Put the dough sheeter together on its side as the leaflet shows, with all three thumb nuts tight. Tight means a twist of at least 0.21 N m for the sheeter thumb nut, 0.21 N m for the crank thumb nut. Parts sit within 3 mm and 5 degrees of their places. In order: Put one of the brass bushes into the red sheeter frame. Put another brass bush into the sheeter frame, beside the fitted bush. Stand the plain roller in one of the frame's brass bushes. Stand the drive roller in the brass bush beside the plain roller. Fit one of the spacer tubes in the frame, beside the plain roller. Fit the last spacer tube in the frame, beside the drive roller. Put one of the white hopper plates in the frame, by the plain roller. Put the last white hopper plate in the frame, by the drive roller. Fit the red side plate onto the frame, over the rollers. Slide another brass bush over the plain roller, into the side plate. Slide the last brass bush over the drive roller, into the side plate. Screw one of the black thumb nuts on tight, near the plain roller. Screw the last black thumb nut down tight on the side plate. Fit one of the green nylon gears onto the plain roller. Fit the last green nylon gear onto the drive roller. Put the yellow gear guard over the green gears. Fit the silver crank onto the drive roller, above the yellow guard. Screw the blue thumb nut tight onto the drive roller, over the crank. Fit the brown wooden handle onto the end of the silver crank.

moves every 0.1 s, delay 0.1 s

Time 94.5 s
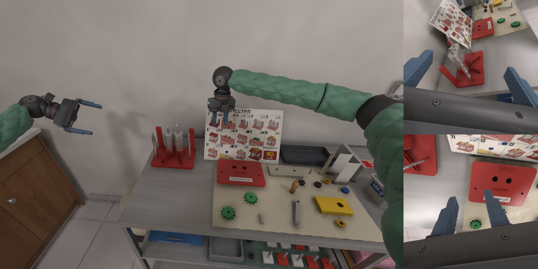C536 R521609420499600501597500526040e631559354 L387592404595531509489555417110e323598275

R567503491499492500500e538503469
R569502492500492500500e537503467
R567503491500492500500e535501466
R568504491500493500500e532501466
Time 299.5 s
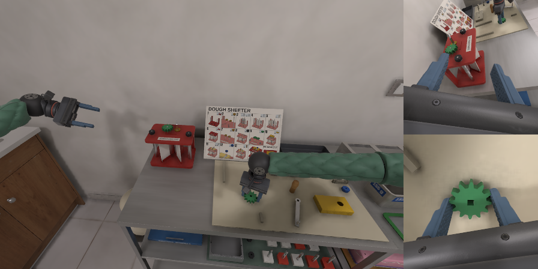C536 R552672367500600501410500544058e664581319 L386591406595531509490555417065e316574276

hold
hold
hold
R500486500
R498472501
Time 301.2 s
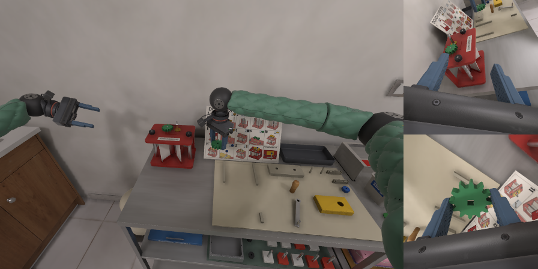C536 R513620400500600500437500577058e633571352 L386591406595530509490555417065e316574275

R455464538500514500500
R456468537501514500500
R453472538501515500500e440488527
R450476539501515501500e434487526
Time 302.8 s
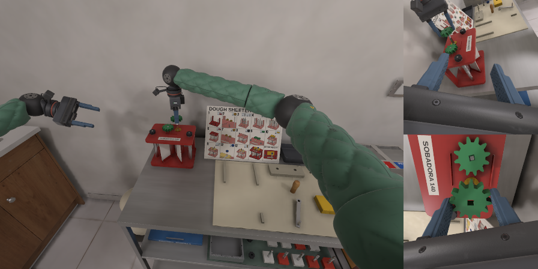C536 R465613439500600500483500598058e575567375 L387591405595530509490555417065e317573274

hold
hold
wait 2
R501498498
R502497498
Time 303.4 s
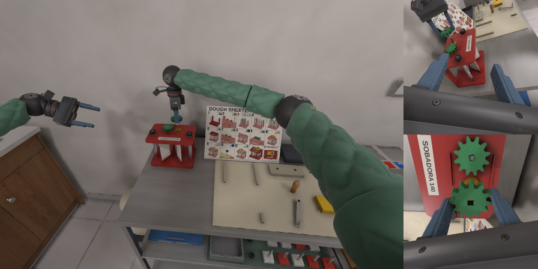C536 R465613439500600500483500598058e575567375 L387591405595530509490555417065e317573274

hold
R502498499
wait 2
R501499499
R501500500501500500500
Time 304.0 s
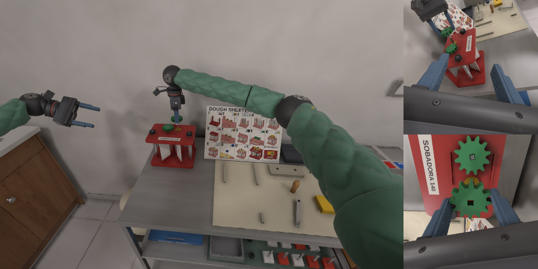C536 R465613439500600500482500598058e575567375 L387591405595530509490555417065e317573274

R502502499
R502504499
R502505499
R501504499
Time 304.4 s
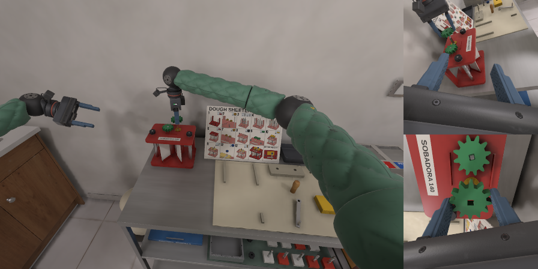C536 R465614439500600500482500598058e576568375 L387591405595530509490555417065e317573274

R501504499
R501504499
R502505499
R502504499
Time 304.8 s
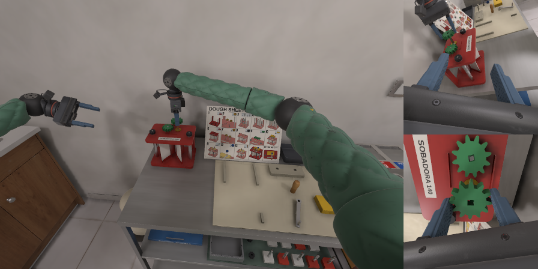C536 R465617439500600500483500598058e576569375 L387591405595530509490555417065e317573274

R502504499
R501504499
R501504499
R501504498
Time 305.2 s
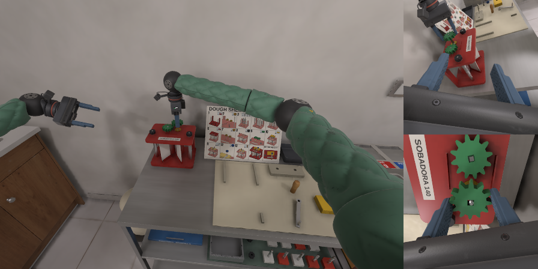C536 R465619439500600500483500598058e576570374 L387591405595530509490555417065e317573274

R501504498500500500500
R501504499
R501504499
R501504499
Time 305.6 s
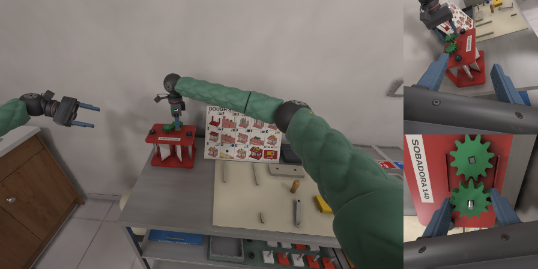C536 R465622439500600500482500598058e575572374 L387591405595530509490555417065e317573274

R501504499
R501504499
R501505498
R502505499
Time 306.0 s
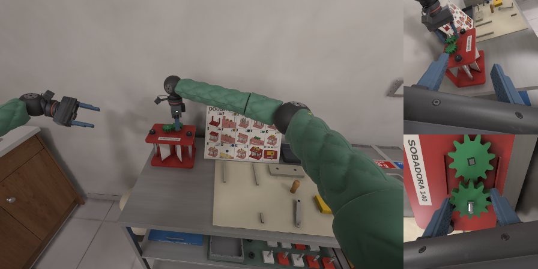C536 R465624439500600500483500598058e575573374 L387591405595530509490555417065e317573274

R502504499
R501504499
R501504499
R501503499
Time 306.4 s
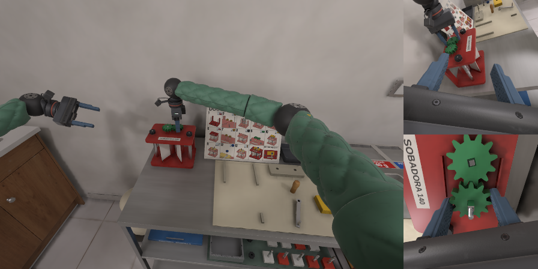C536 R465627439500600500483500598058e575574374 L387591405595530509490555417065e317573274

R501501499
R502498499
hold
hold
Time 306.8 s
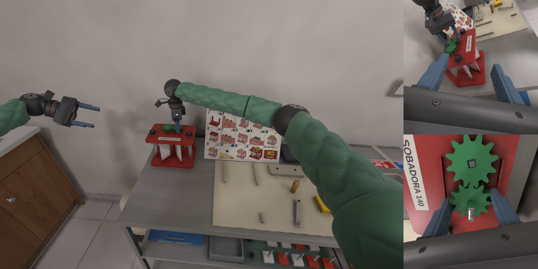C536 R465627439500600500482500598058e575575374 L387591405595530509490555417065e317573274

hold
R501498498
R501498498500500500514
R501498499500500500511
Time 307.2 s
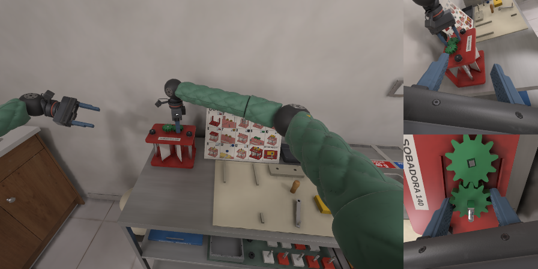C536 R465627439500600500483500598058e575575374 L387591405595530509490555417065e317573274

hold
R501499499
hold
hold
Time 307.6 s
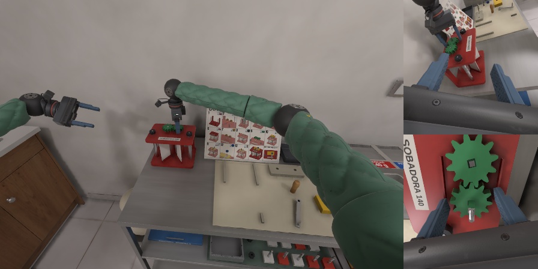C536 R465627439500600500483500598069e575575374 L387591405595530509490555417065e317573274

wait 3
R501487499
R502473499
R502457499
R505451497500500500523
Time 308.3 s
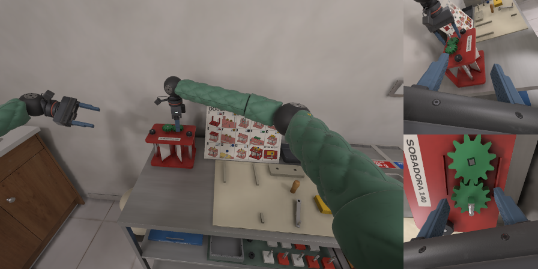C536 R465623439500600500482500598069e575573374 L387591405595530509490555417065e317573274

R518450490500501500500e508478501
R534454484
R550467478500502500500
R559481473500503500500
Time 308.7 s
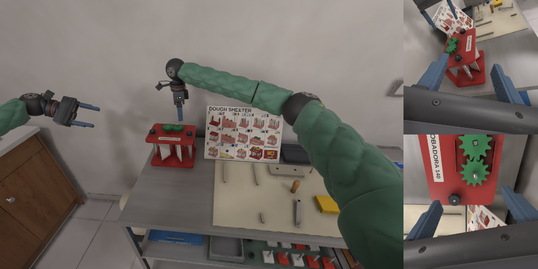C536 R472603436500600501483499599092e583563374 L387591405595530509490555417065e317573274

R563496471499503500500
R563504471499503500500e555507480
R561511472499502500500
R563514471499503500500
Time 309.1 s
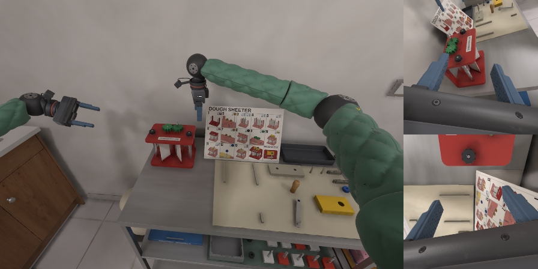C536 R495599425500600501487499599092e607564367 L387590406595531509490555417065e316573275

R562516469499503500500
R562518469
R560518470500502500500e547506467
R561519471499503500500e548504463
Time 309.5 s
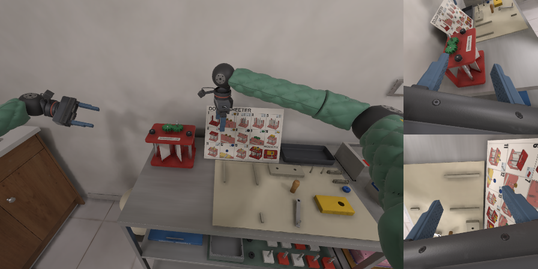C536 R520605413500600501490499600092e631567354 L386590406595530509490555417065e316573275

R561519472499503500500
R561520473499503500500
R561519472 L501499499
R560517470500502500500
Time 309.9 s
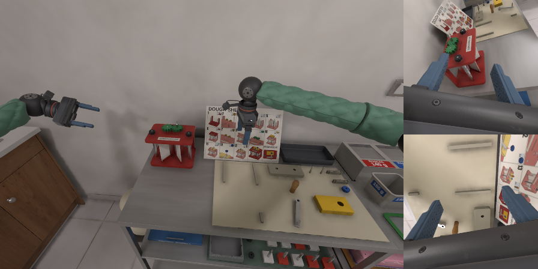C536 R544614402500600501494499600092e653569336 L386591406595530509490555417065e316574275

R560517470500503500500
R560518471500503500500
R559518471500502500500
R558517469500502500500
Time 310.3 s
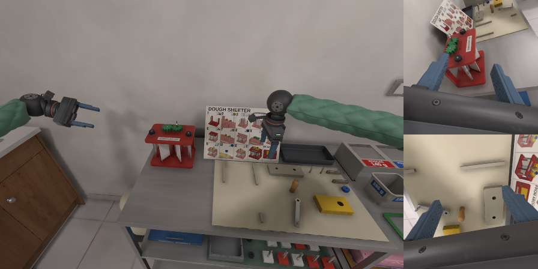C536 R569622391500600501498499600092e670567313 L386591406595531509490555417065e316574275

R557516470499503500500
R557516472499503499500
R558517471500503499500
R558519470500502500500
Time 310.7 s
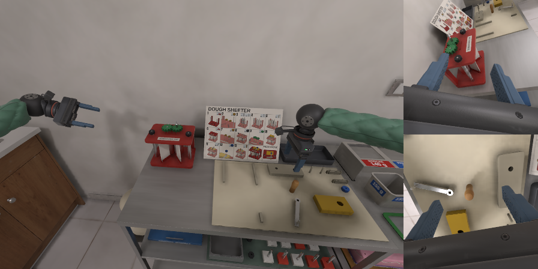C536 R593630379500600500502500600092e682561289 L386591406595531509490555417065e316574276

R558521471500502500500
R555524473500503500500
R552528474e507489466
R549534474500502500500
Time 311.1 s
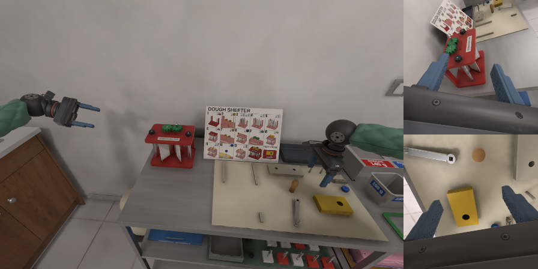C536 R616639368500600501505499600092e688551268 L386591407595531509490555417065e316574276

R541537479500502500500
R533538483
R521531489
R512522493
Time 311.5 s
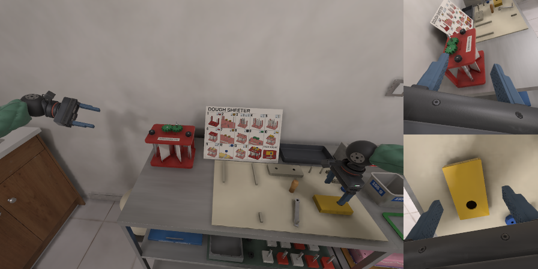C536 R634655360499600500508500600092e689548258 L386591407595531509490555417065e316574277

R504513497
R502508497
R501503499
R500501499
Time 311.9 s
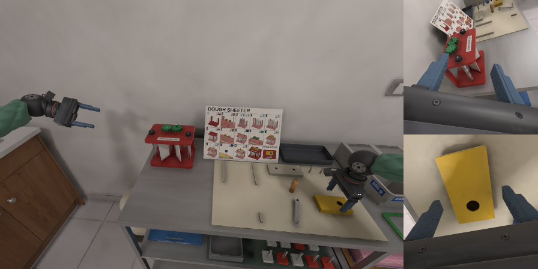C536 R638662358500600500508500600092e689548258 L386591407595531509490555417065e316574277

R499499499500501500500
hold
R500498499
hold
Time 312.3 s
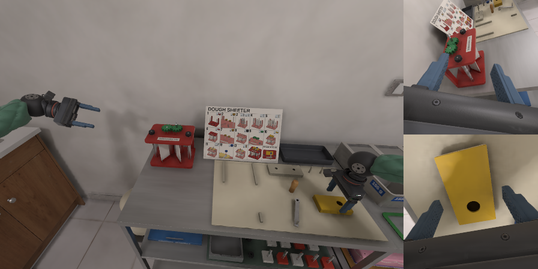C536 R638663358500600500509500600092e689548258 L386591407595531509490555417065e316574277

hold
hold
R498498499
R497498499
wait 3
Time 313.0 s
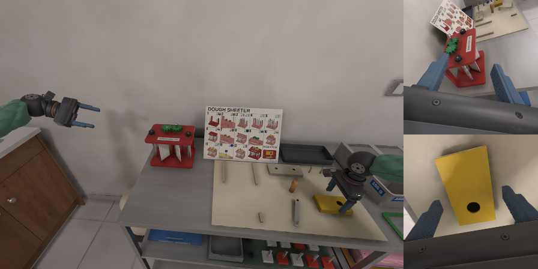C536 R637663358500600500509500600092e689548258 L386591407595531509490555417065e316574277

R499501499
R499509499
R499515499501500499500
R499517498
R499514498
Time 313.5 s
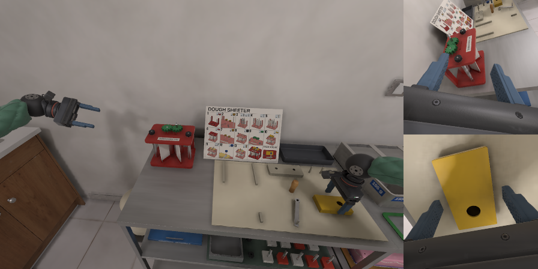C536 R638667358500600500509500600092e689549260 L386591407595531509490555417065e316574277

hold
R499500499500501500460
R499498498500501500460
R499498498500500500460
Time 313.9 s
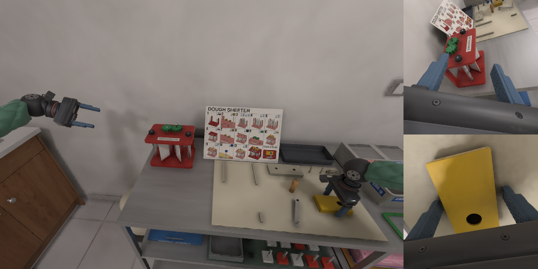C536 R637671358500600501509499600092e689550262 L386591407595531509490555417065e316574276

R500498499500500500460
R500498499500500500490
R500498499500500500490
R499498499500500500490
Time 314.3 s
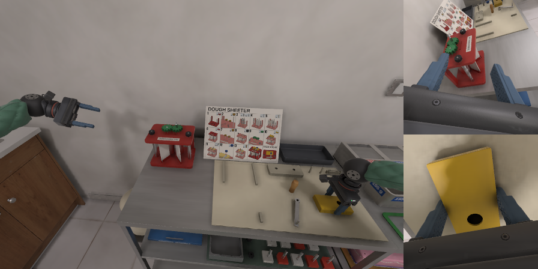C536 R637671358500600500509500600071e689550262 L386591407595531509490555417065e316574277

hold
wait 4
R499486499
R496472500
R485458505
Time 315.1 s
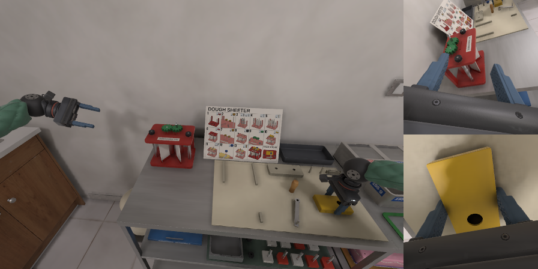C536 R637669358500600500509500600071e689549261 L386591407595531509490555417065e316574276

R471450511
R458450517
R451457521
R447464524
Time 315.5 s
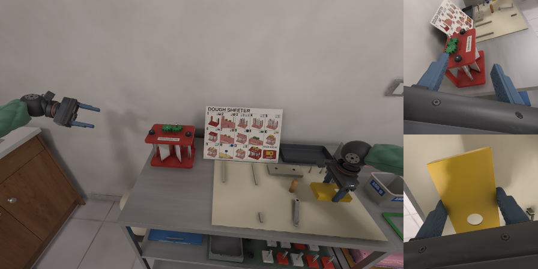C536 R627651362500600501509499600071e689549262 L386591407595531509490555417065e316574277

R445468525
R441470525
R439473525
R439475525
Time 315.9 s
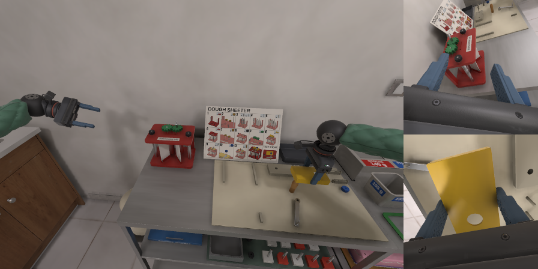C536 R605638372500600500509500600071e686557278 L386591407595531509490555417065e316574276

R439477525e474522564
R439477526e469518566
R439477526e466514565
R438477526501499500500e460514566
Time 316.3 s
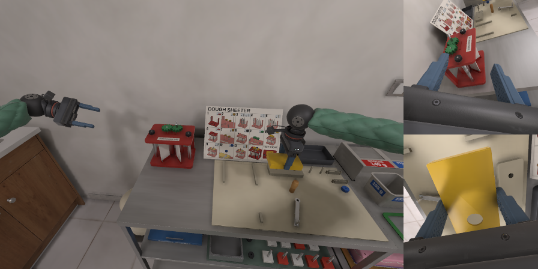C536 R580629383500600500510500600071e677565302 L386591407595531509490555417065e316574276

R440477526
R440477527
R440478527500500500500
R439478527
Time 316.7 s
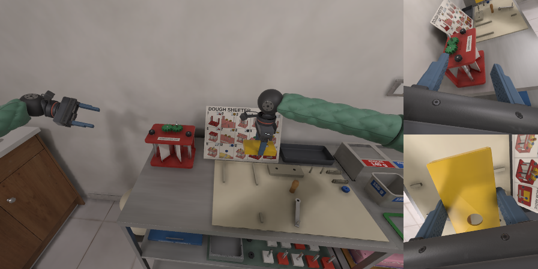C536 R555620395501600501509499600071e661569325 L386591406595531509490555417065e316574275

R439477527
R439478528e442500551
R440479528e441496547
R440479527e438495544
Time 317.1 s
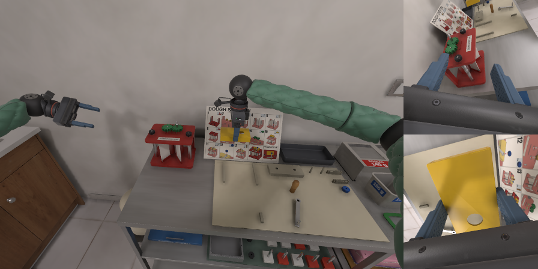C536 R530611406501600500509500600071e640570346 L386591406595530509490555417065e316574275

R441479525
R441480525
R441481526
R442483525
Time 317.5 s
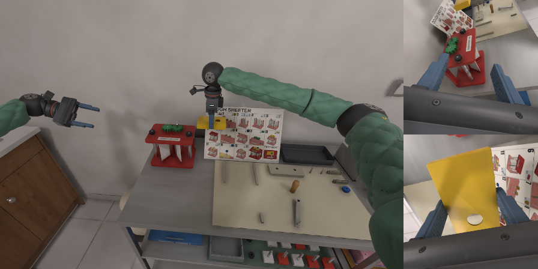C536 R504603418501600500509500600071e617568362 L386591406595530509490555417065e316574275

R440484526e431490526
R439491526
R440500527
R444516525
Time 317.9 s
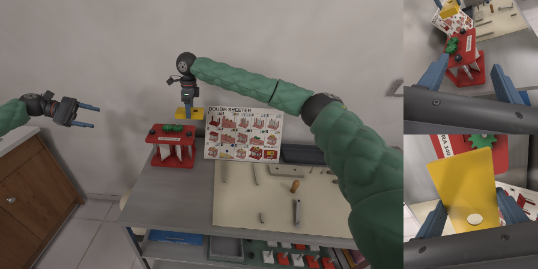C536 R479597428501600500509500600071e591563372 L387591405595530509490555417065e317573274

R452527522
R469534515
R484535509e471517501
R496531504e483514500
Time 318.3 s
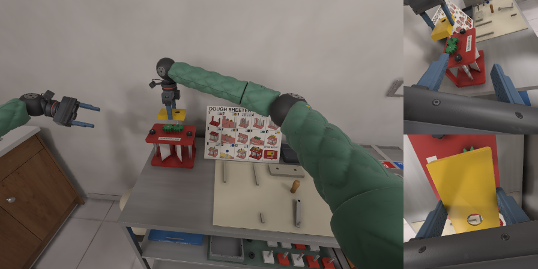C536 R459607437501600500509500600071e570567375 L387591405595530509490555417065e318573274

R501524501
R502516499
R501509499
R501504499
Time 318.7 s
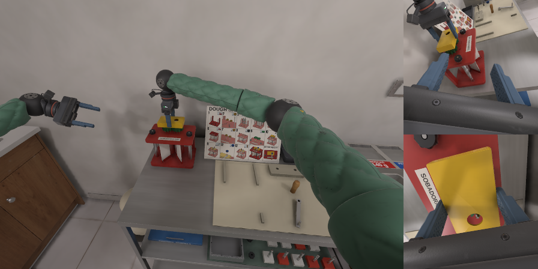C536 R458618439501600500509500600071e568571375 L387591405595531509490555417065e317573274

R501502499
hold
hold
hold
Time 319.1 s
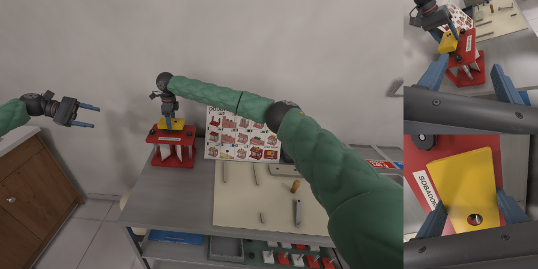C536 R457620439501600501509499600071e568572375 L387591405595530509490555417065e317573274

hold
hold
R503498499
R504499499
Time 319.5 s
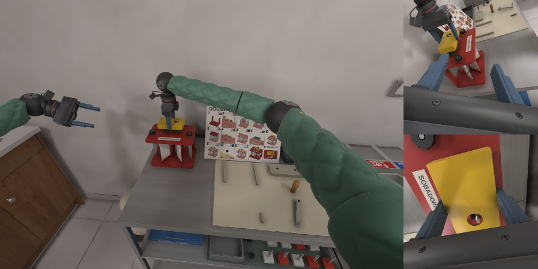C536 R457620439501600501509499600071e568572375 L387591405595530509490555417065e317573274

hold
hold
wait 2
R502499500
R502500500
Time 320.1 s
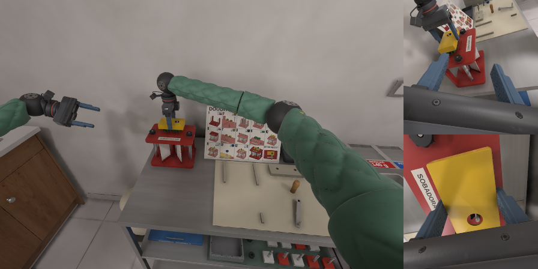C536 R458620439501600500509499600071e569572375 L387591405595530509490555417065e317573274

R502502500
R502504499
R502505499
R502505499
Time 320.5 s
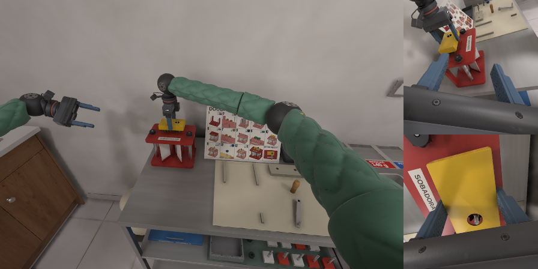C536 R458622439501600500509499600071e569573375 L387591405595530509490555417065e317573274

R501504499
R501504499
R501504499
R501504499
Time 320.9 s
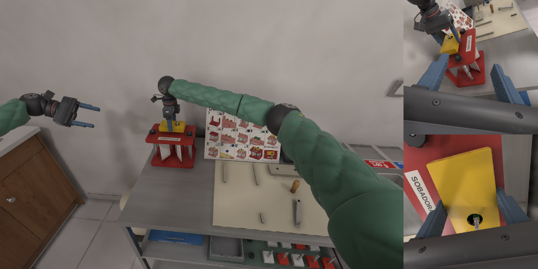C536 R458624439501600500509500600071e569574375 L387591405595530509490555417065e317573274

R501504499
R501504499
R502504499
R502504499
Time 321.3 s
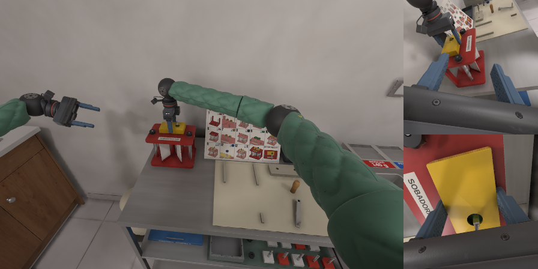C536 R458627439501600501509499600071e569576375 L387591405595530509490555417065e317573274

hold
R502498498
hold
hold
hold
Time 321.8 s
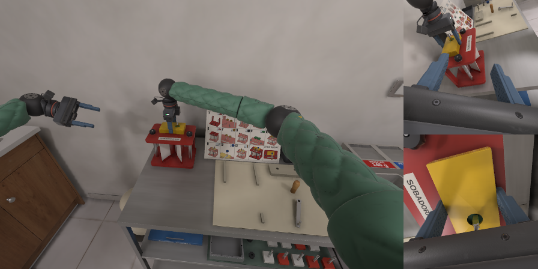C536 R459627439500600500509499600071e569576374 L387591405595530509490555417065e317573274

hold
R502498498500500500514
R502498498500500500512
hold
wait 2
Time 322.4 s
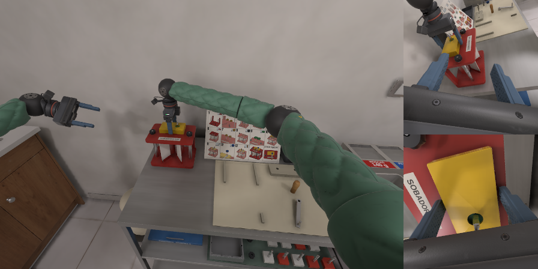C536 R459627439500600500509499600083e569576374 L387591405595530509490555417065e317573274

hold
R500487500
R500473499
R501456499
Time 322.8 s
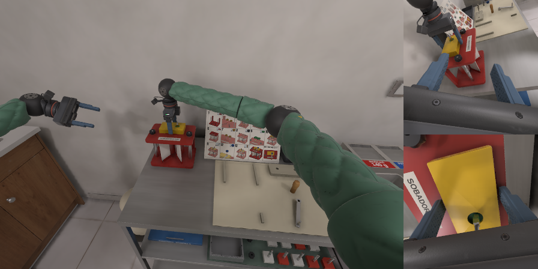C536 R458626439501600500509500600083e569576374 L387591405595530509490555417065e317573274

R506447497500499500460
R520446489500495500460e509476502
R537454479500491499460
R551471470500488499476
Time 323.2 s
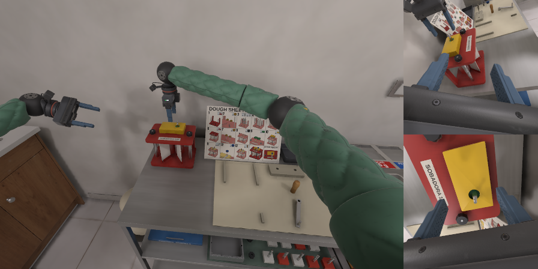C536 R461606438501600501506499600065e572567375 L387591405595530509490555417065e317573274

R557486466500486499500
R559500465499486499500
R558508464499485499500e553508483
R557514465499485498500e553507480
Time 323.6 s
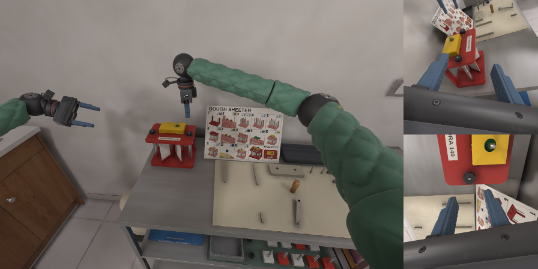C536 R483599425502600502487498599041e596565371 L387590405595531509490555417065e317573274

R559518465500485498500
R560522465499486498500
R559522465499486499500
R558522465500486499500
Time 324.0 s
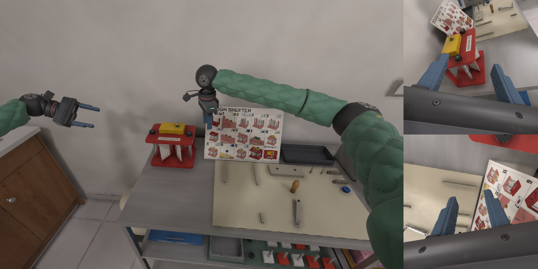C536 R506606411504600503467499594041e620568360 L386591406595530509490555417065e317573274

R558524465500486499500
R555524466500486498500e545504465
R555524467500486498500
R555523466500486499500
